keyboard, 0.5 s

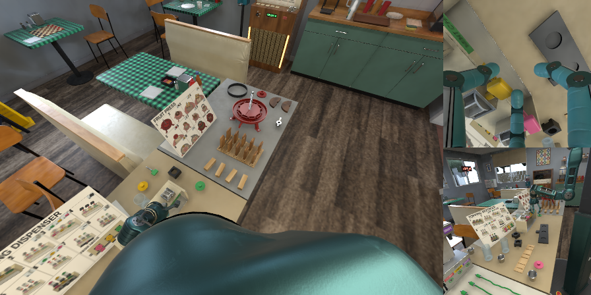R -248 775 152, 5 100 -2, -3 -2 -100, 46, tips 0 -36 152, 31 18 152, -19 11 147. Base. Head -25 55. Camera 923, -1 82 58, 100 1 0

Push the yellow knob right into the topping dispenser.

> d18 s12 z35 thumb 0 1 0 middle -2 1 0 B 1 0 0.0
